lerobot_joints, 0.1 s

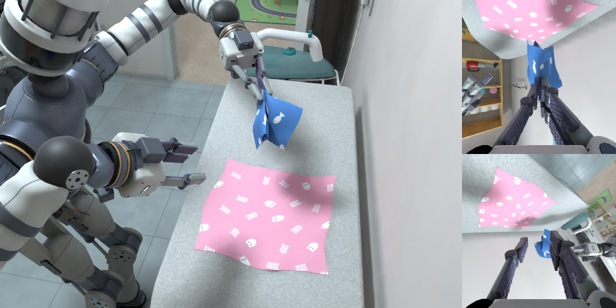R joints 146 72 95 115 -57 -63 20, 410 -171 1076, 45 68 -58, -61 71 35, 41. L joints 144 50 80 106 -61 -27 -6, 506 33 1094, 50 -81 -31, 86 52 2, 3. Torso joints 379. Camera 574 -641 1558, -14 72 -68, 98 19 0
{"right_j1.pos": 146.0, "right_j2.pos": 72.1, "right_j3.pos": 94.7, "right_j4.pos": 115.0, "right_j5.pos": -57.3, "right_j6.pos": -63.4, "right_j7.pos": 19.8, "right_grip.pos": 34, "left_j1.pos": 144.2, "left_j2.pos": 49.6, "left_j3.pos": 80.3, "left_j4.pos": 105.6, "left_j5.pos": -61.1, "left_j6.pos": -27.2, "left_j7.pos": -6.2, "left_grip.pos": 3, "t1.pos": 379.1}

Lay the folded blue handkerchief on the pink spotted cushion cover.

{"right_j1.pos": 135.9, "right_j2.pos": 77.2, "right_j3.pos": 94.9, "right_j4.pos": 118.9, "right_j5.pos": -49.3, "right_j6.pos": -45.1, "right_j7.pos": -0.9, "right_grip.pos": 22, "left_j1.pos": 135.4, "left_j2.pos": 51.9, "left_j3.pos": 92.7, "left_j4.pos": 101.4, "left_j5.pos": -46.5, "left_j6.pos": -36.2, "left_j7.pos": -24.8, "left_grip.pos": 0, "t1.pos": 379.1}
